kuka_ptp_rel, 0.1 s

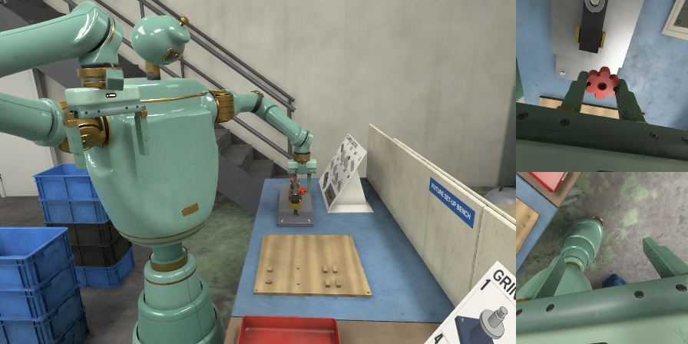R joints 141 65 -106 123 -105 128 -168, 328 -292 451, 0 0 -100, 0 -100 0, 110. L joints 95 112 -120 122 95 -77 159, 211 506 123, 0 -1 -100, 83 56 0, 40. Torso joints 405. Base. Camera 925 -584 588, -63 73 -28, 76 64 -4

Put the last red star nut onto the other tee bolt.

R: PTP_REL {A1 -0.02, A2 0.10, A3 0.03, A4 0.16, A5 0.00, A6 -0.03, A7 0.09}
L: PTP_REL {A1 -0.60, A2 3.30, A3 0.81, A4 -0.61, A5 0.75, A6 0.14, A7 3.02}
L: GRIP(30.1)
